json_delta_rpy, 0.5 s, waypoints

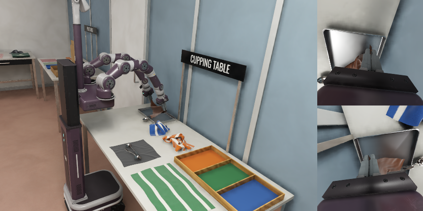R 618 -118 109, 35 0 -94, -94 1 -35, 6. L 620 120 106, 35 0 -94, 94 -1 35, 5. Base. Camera -507 -1696 885, 52 77 -36, 84 -54 6

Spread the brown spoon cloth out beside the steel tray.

{"right": {"position": {"x": -6.2, "y": 0.4, "z": 39.0}, "rotation": {"roll": -0.1, "pitch": -1.6, "yaw": 0.0}, "grip": 0.04}, "left": {"position": {"x": -6.0, "y": -1.9, "z": 39.5}, "rotation": {"roll": 0.1, "pitch": -1.6, "yaw": 0.0}, "grip": 0.04}, "base": {"forward": -0.1, "left": -0.1, "turn_left": 0.0}}
